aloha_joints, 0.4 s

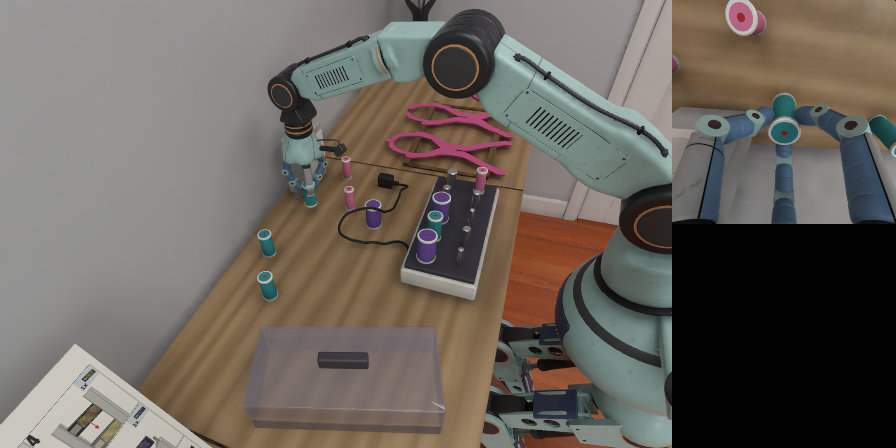R joints 6 43 59 1 66 -71, 619 -62 80, 0 0 -100, 42 91 0, 24, tips 0 -20 146, 18 11 146, -17 10 146. Torso joints 155. Base. Camera 193 627 716, 34 -64 -69, -92 -39 -9
[0.100, 0.756, 1.037, 0.024, 1.148, -1.242, 0.17, 0.000, -0.020, 0.146, 0.018, 0.011, 0.146, -0.017, 0.010, 0.146, 0.155, 0.000, 0.000, 0.000]

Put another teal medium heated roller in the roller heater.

[0.140, 0.495, 1.377, 0.030, 1.072, -1.311, 0.06, 0.000, -0.005, 0.139, -0.002, -0.001, 0.135, 0.002, -0.001, 0.135, 0.155, 0.000, 0.000, 0.000]
